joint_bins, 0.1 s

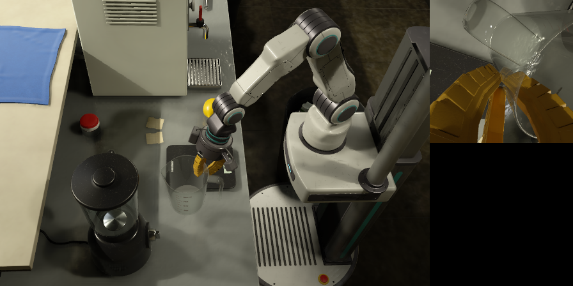R joints -24 22 113 30 72, 454 178 163, 24 10 -97, 72 65 25, 5. Torso joints 542. Camera 515 879 1223, -8 -60 -80, -100 5 6

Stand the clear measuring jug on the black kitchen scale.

133 124 134 126 128 0 128
